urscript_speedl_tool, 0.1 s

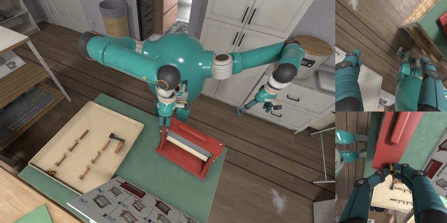R 17 545 344, 0 100 0, -11 0 -99, 5, tips 0 -11 145, 12 9 146, -12 12 146. L 445 601 453, 0 100 0, -98 0 -22, 126, tips 0 75 145, 12 -74 147, -12 -74 147. Base. Camera 782, 4 81 58, 100 -5 0

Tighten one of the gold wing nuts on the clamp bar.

speedl(in_tool([0.007, -0.001, 0.000, -0.01, 0.00, 2.03]), a=5) # right
rq_move(255) # right
set_thumb([0.000, 0.000, 0.000]) # right
set_index([0.000, 0.000, 0.000]) # right
set_middle([0.000, 0.000, 0.000]) # right
speedl(in_tool([0.000, 0.000, 0.000, 0.00, 0.00, 0.00]), a=5) # left
rq_move(0) # left
set_thumb([0.000, 0.000, 0.000]) # left
set_index([0.000, 0.000, 0.000]) # left
set_middle([0.000, 0.000, 0.000]) # left
set_base([0.000, 0.000, 0.00])
